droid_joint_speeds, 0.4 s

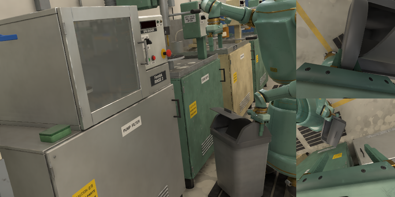R joints 127 11 -101 86 -99 102 -89, 501 34 959, 0 -1 -100, 77 64 -1, 110. L joints 33 20 -81 85 36 -81 100, 314 99 444, 15 -1 -99, 2 -100 1, 22. Torso joints 184. Camera 1253 1490 1117, -22 -95 -24, -96 26 -14

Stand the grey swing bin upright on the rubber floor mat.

[0.00, 0.00, 0.00, 0.00, 0.00, 0.00, 0.00, 0.00, 0.01, -0.06, -0.02, -0.05, 0.00, -0.10, 0.06, 0.37, -0.001]
